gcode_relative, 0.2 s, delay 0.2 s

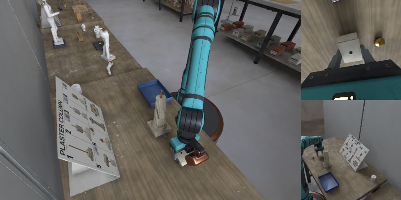R 529 273 37, 0 0 -100, -94 33 0, 56. Camera 913 439 717, -54 -50 -68, -69 72 2

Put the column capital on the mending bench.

G91 G1 X-0.2 Y0.0 Z-1.8 A0.0 B0.0 C0.0 S51.9
